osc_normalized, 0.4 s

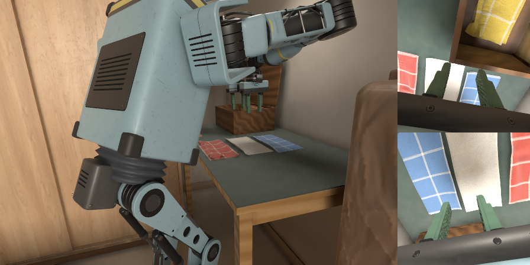R 415 -142 933, 1 0 -100, -82 57 -1, 42. L 506 -9 930, 1 -1 -100, 82 -57 1, 42. Base. Camera -419 -574 1073, 71 66 -24, 67 -74 -6

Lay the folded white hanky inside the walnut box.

[-0.388, -0.138, -0.267, -0.014, -0.013, 0.000, 0.23, -0.383, -0.133, -0.263, -0.005, -0.024, 0.003, 0.23, 0.000, 0.000, 0.000]
